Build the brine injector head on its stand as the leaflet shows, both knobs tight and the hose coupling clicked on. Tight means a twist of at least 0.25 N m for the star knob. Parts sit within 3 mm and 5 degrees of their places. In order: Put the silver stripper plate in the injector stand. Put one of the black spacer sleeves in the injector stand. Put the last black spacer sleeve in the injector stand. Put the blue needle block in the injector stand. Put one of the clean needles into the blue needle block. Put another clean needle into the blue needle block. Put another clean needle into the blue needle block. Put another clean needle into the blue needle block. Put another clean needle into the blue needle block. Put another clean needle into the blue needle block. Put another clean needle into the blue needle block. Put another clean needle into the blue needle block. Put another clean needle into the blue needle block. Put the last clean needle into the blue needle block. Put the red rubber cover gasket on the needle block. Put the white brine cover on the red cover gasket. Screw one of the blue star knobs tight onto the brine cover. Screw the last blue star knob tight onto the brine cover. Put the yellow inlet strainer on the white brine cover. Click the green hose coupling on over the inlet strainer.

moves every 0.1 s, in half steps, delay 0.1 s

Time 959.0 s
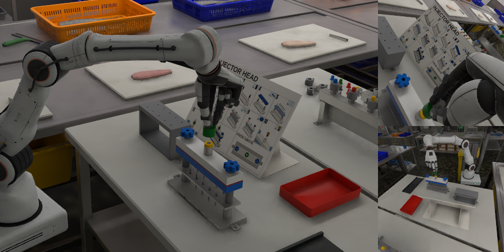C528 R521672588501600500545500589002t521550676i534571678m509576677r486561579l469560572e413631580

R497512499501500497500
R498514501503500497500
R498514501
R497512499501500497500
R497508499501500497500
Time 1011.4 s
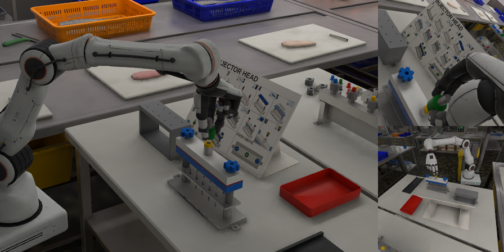C528 R521679587501600500546500589024t522542676i535588678m508588677r485561579l469559572e411630580

hold
hold
R497506499
R497512499
R497518499
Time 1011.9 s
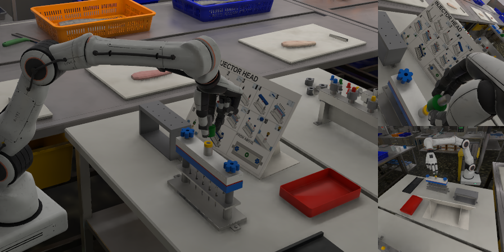C528 R520678587501600500546500589024t522542676i535588678m508588677r485561579l469559572e411630580

R497522499
R498520501
R498512501
R498504501t501520495m500490496
R498500501
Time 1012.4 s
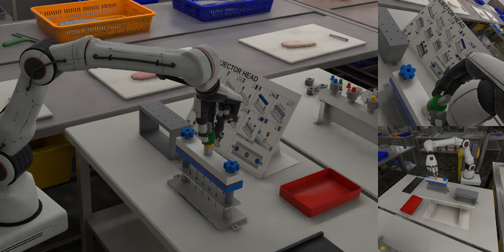C528 R520683587501600500546500589024t522542676i535588678m508588677r485561579l469559572e411630580

hold
hold
R498500501
R498502501
R496502501
hold
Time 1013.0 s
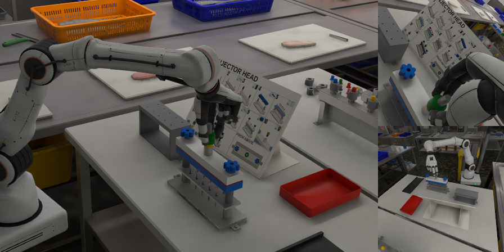C528 R521684587501600500546500589024t522542677i535588678m508588677r485561579l469559572e411630580

R496500501
hold
R498500501
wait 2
R498500501
R498502501
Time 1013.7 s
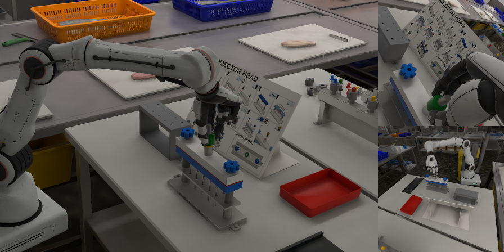C528 R520684587501600500546500589024t522542677i535588678m508588677r485561579l469559572e410630581

R498504501
R498504501
R496502501
R498502501
R498502501
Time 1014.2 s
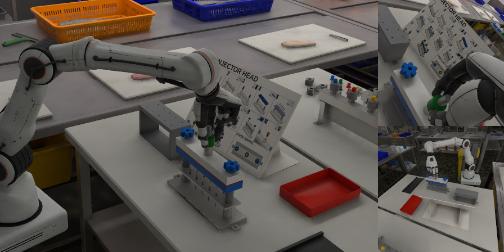C528 R520686587501600500546500589024t522542677i535588678m508588677r485561579l469559572e410630581

hold
R498500501
hold
hold
hold
R497498499
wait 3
R499498503501500502500
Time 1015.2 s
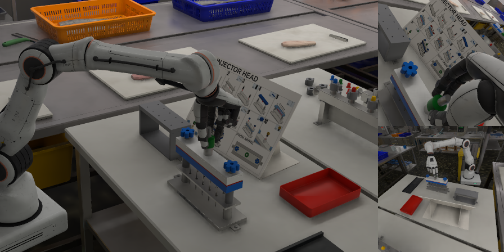C528 R520687587501600500546500589024t522542677i535588678m508588677r485561579l469559572e410630580

hold
R500500500499500503500
R498500501499500503500
hold
R498500501
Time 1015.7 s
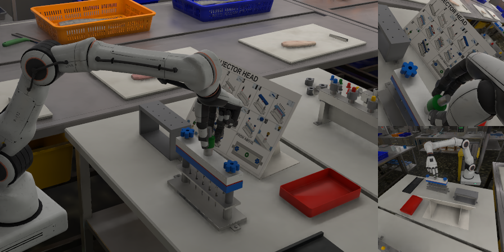C528 R521687587499600499546501589024t522542677i535588678m508588677r485561579l469559572e411630580

R498500501
R498500501
R498502501
R498502501
R498502501
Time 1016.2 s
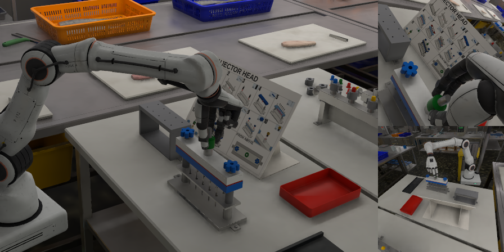C528 R521687587499600499546501589024t522542677i535588678m508588677r485561579l469559572e412630580

R498502501
R498504501
hold
R498502501
hold
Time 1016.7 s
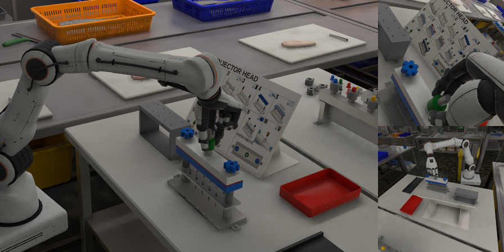C528 R521689587499600499546501589024t522542677i535588678m508588677r485561579l469559572e412630580

R498502501
hold
R496500501
R496500501
R498500501
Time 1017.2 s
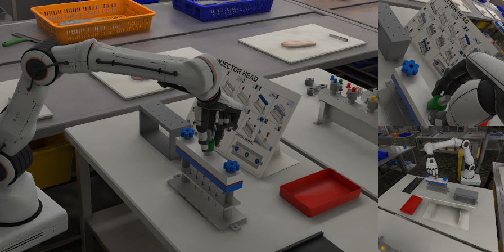C528 R521689587499600499546501589024t522542677i535588678m508588677r485561579l469559572e411630580

R498500501
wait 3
R497498499
hold
R497500499
R497502499
R497502499
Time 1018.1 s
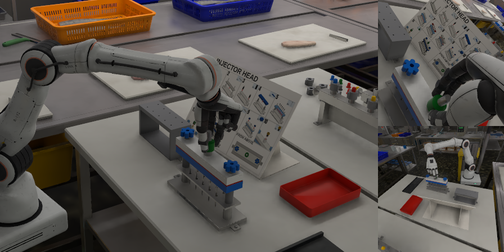C528 R521690587499600499546501589024t522542677i535588678m508588677r485561579l469559572e411630580

R498504501t502520494m500491497
R498506501
R498508501t502523493i497489497m500489496
Rt502526492i497488496m500488495
Rt503529491i497486496m500486495
R500510500
hold
R498508501
hold
R499506503
R499504503
R499502503
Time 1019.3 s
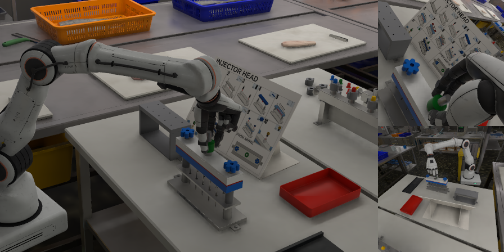C528 R521690587499600500546501589024t523542677i535588678m508587677r485561579l469559572e411630580

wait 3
Rt501515496i498493498m500493497
Rt500499500i500499500m500499500
Ri500501500m500501500
Rt500499500i500502500m500502500
Rt500499500i500502500m500502500
Rt500498500i500503500m500503500
